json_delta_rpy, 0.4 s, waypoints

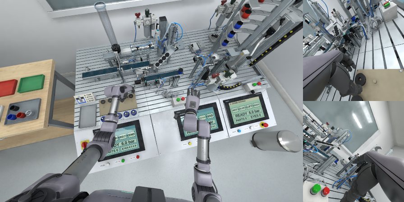R 523 -217 210, 56 -21 -80, 82 -2 57, 96, tips 15 -12 123, 26 105 124, 5 106 125, -16 106 122, -40 102 103. L 580 233 51, 2 -1 -100, -81 59 -3, 50, tips 15 -14 125, 23 -79 125, 5 -79 125, -11 -40 66, -27 -38 59. Base. Camera 216 6 886, 36 4 -93, 11 -99 0

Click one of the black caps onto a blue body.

{"right": {"position": {"x": 0.1, "y": 0.0, "z": 0.0}}, "left": {"position": {"x": -1.2, "y": -0.4, "z": -19.3}, "rotation": {"roll": -0.4, "pitch": -0.1, "yaw": 0.5}, "thumb": {"thumb_x": 0.1, "thumb_y": 0.2, "thumb_z": 0.0}, "index": {"index_x": 0.1, "index_y": 0.6, "index_z": 0.0}, "middle": {"middle_x": 0.0, "middle_y": 0.5, "middle_z": 0.0}, "ring": {"ring_x": 0.0, "ring_y": 0.0, "ring_z": 0.1}, "little": {"little_x": -0.3, "little_y": 0.1, "little_z": 0.1}}, "base": {"forward": -0.1, "left": 0.2, "turn_left": 0.0}}
